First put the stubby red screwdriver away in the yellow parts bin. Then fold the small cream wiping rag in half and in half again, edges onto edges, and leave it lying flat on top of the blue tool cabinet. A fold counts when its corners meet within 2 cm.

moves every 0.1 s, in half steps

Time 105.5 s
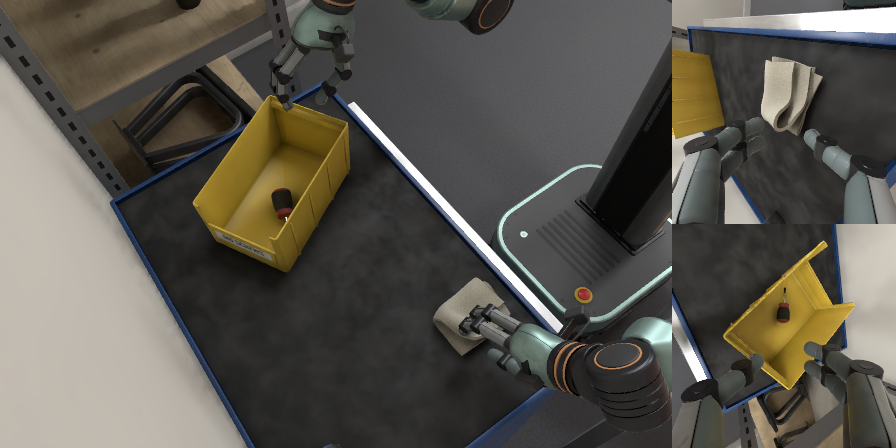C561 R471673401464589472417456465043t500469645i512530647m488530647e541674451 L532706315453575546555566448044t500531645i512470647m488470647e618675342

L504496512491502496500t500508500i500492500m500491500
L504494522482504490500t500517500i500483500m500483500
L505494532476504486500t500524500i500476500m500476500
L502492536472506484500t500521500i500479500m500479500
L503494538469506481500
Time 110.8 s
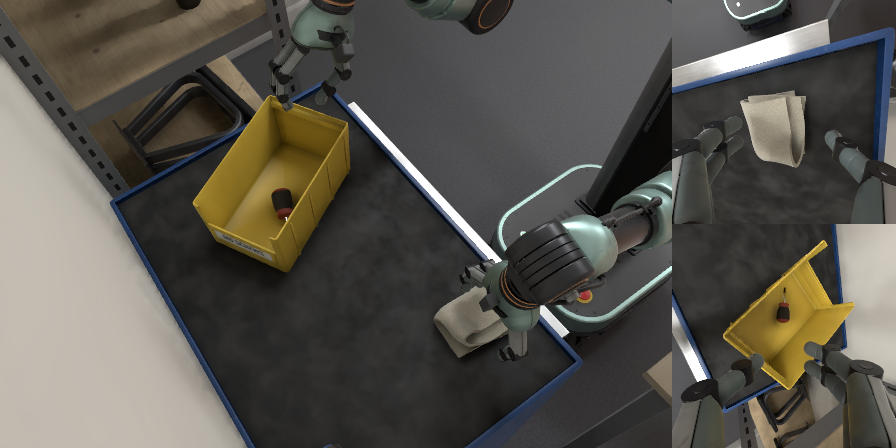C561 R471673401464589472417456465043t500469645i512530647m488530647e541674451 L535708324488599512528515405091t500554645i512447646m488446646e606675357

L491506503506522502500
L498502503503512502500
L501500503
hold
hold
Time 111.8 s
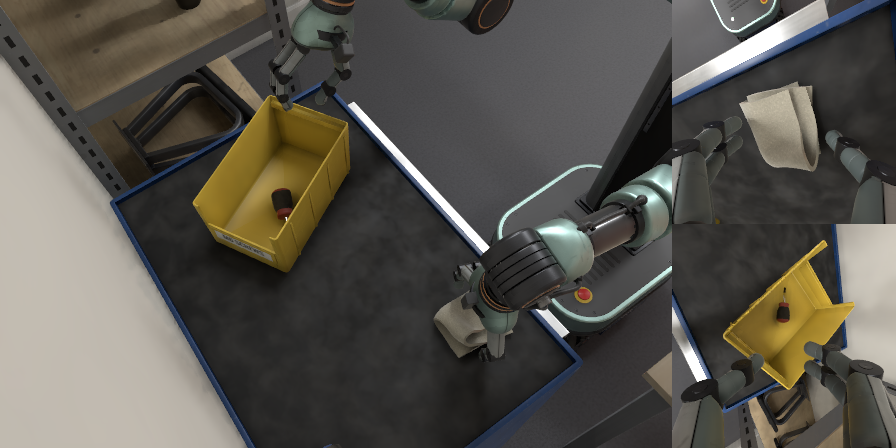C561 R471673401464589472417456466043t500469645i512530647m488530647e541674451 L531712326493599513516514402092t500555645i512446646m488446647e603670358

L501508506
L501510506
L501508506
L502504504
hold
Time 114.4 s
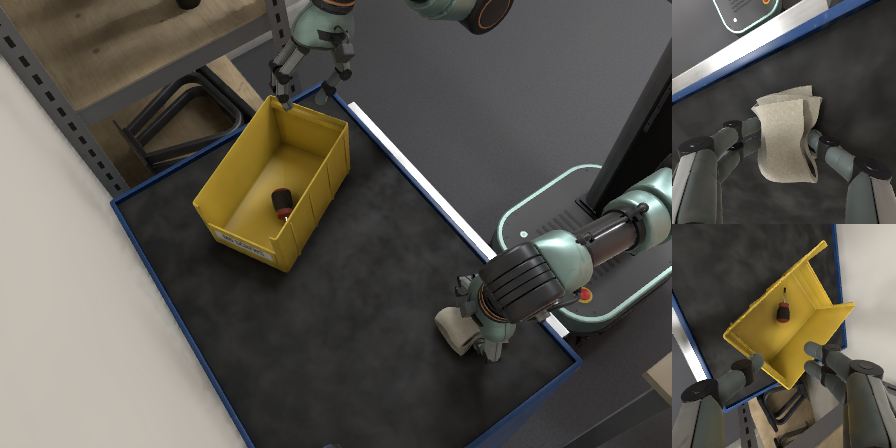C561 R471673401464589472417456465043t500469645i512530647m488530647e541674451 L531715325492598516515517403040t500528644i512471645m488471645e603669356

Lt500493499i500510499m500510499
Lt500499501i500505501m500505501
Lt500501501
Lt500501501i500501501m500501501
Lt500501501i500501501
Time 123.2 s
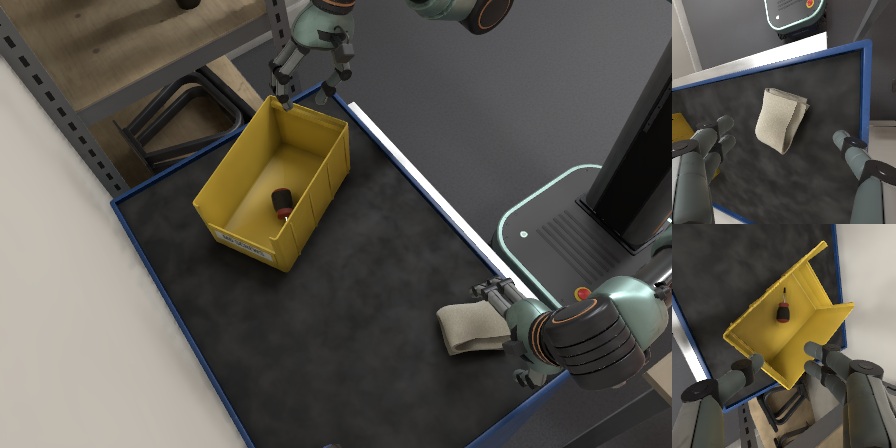C561 R471673401464589472417456465043t500469645i512530647m488530647e541674451 L538699315482591537535541416110t500564646i512437647m488437647e609660344

L504476491
hold
hold
hold
hold
hold
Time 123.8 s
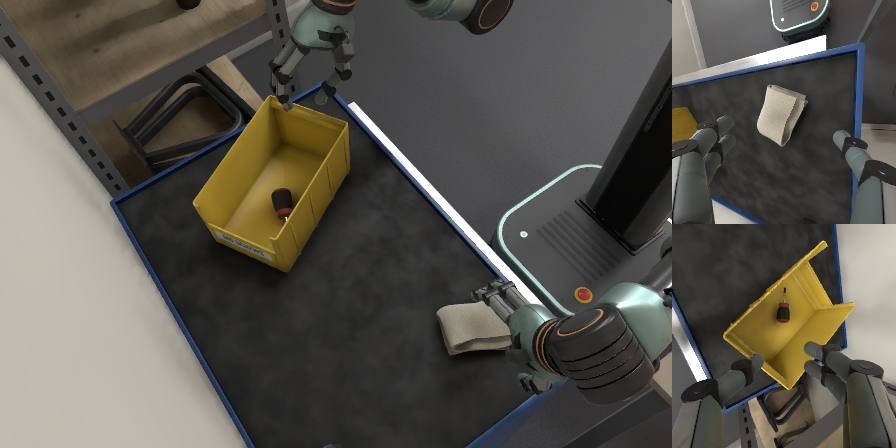C561 R471673401464589472417456465043t500469645i512530647m488530647e541674451 L538696313482590539537543417110t500564646i512437647m488437647e608654342

L505498506
L507498507
hold
hold
L509488501496498507500
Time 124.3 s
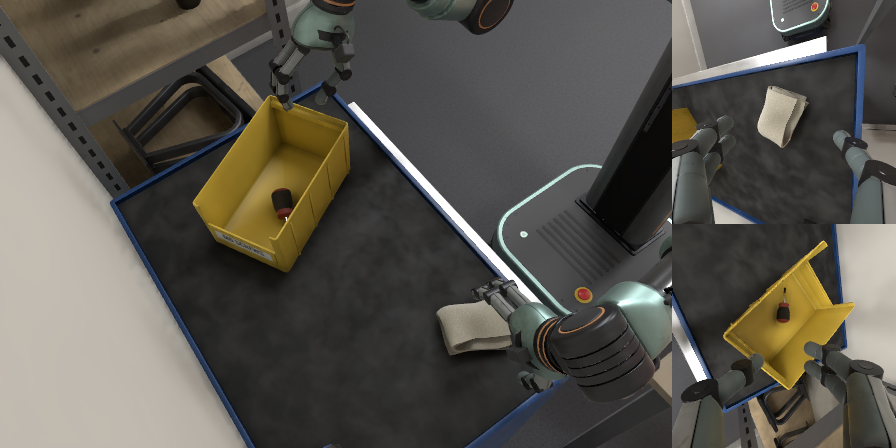C561 R471673401464589472417456465043t500469645i512530647m488530647e541674451 L538696314482591539537543417110t500564646i512437647m488437647e609656342

L517478500491498513500
L526470498487500520500
L528464497483500525500
L532460495481500528500
L533456494480500530500
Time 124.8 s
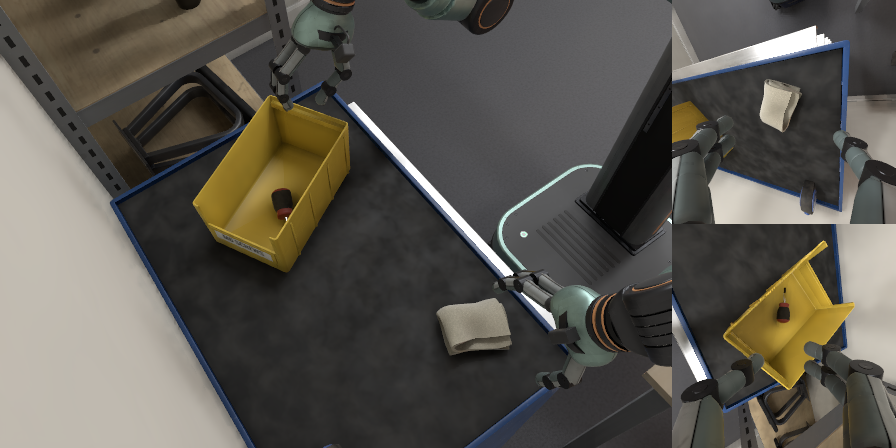C561 R471673401464589472417456465043t500469645i512530647m488530647e541674451 L544688312463590525529537412110t500564646i512437647m488437647e617674342

L531458494481502528500
L528462495482502526500
L523468494484500523500
L519474496488500518500
L513484499493500510500
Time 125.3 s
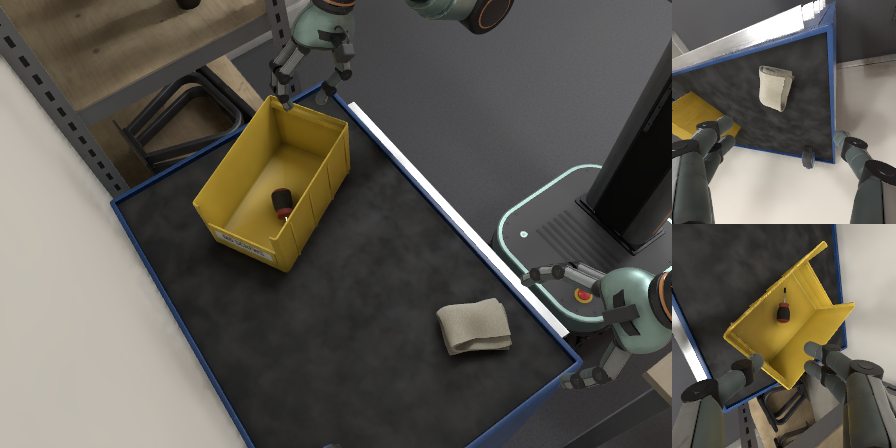C561 R471673401464589472417456465043t500469645i512530647m488530647e541674451 L549680310445583512522528407110t500564646i512437647m488437647e628683339

hold
hold
hold
hold
hold
L500498500
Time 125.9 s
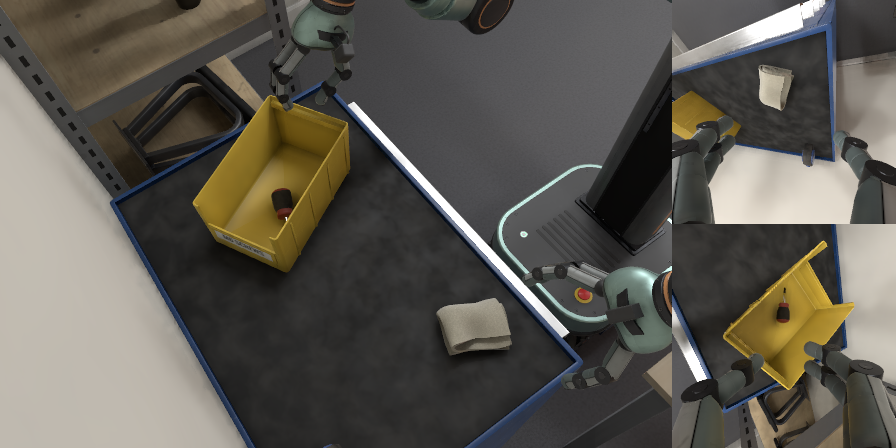C561 R471673401464589472417456465043t500469645i512530647m488530647e541674451 L549679310445583512522529407110t500564646i512437647m488437647e629684339

hold
hold
L501496503
hold
hold
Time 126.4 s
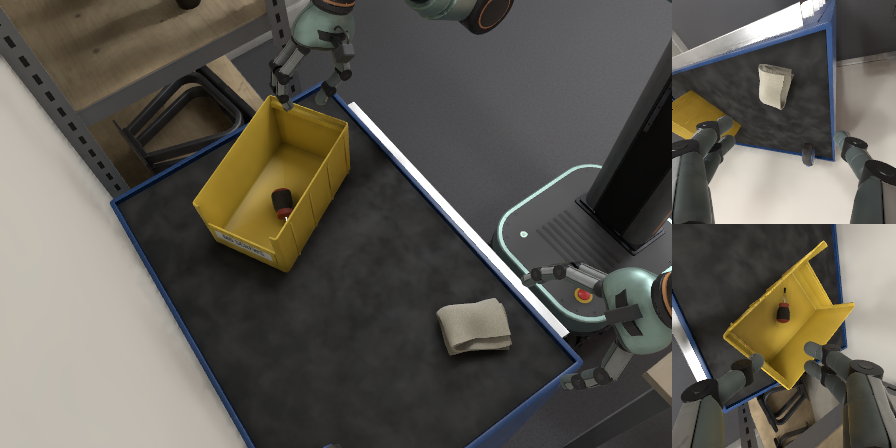C561 R471673401464589472417456465043t500469645i512530647m488530647e541674451 L549679310445583512522529407110t500564646i512437647m488437647e629683339

hold
hold
hold
hold
hold
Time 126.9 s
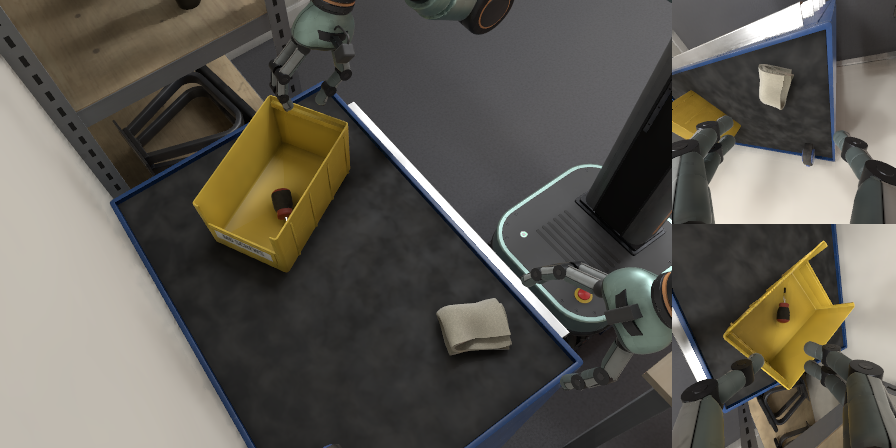C561 R471673401464589472417456465043t500469645i512530647m488530647e541674451 L549679310445583512522529407110t500564646i512437647m488437647e629683339

hold
hold
hold
hold
hold
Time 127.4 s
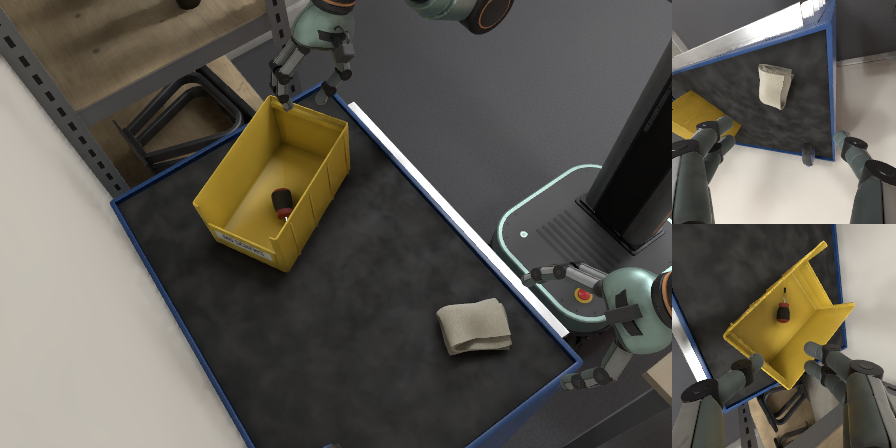C561 R471673401464589472417456465043t500469645i512530647m488530647e541674451 L549679310445583512522529407110t500564646i512437647m488437647e629683339

done
